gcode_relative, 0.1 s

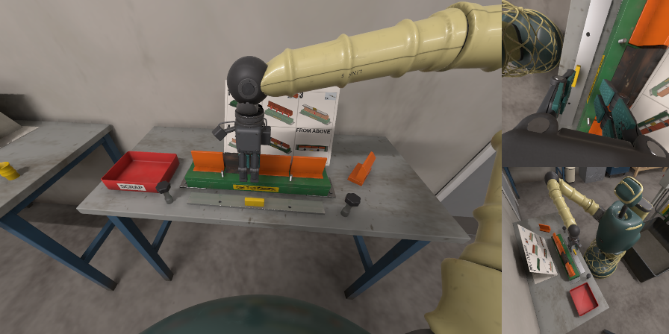R 512 -44 937, 0 0 -100, 98 -19 0, 45. Camera 133 -9 1284, 74 -7 -66, -10 -99 0

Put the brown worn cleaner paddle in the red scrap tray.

G91 G1 X11.4 Y2.3 Z6.3
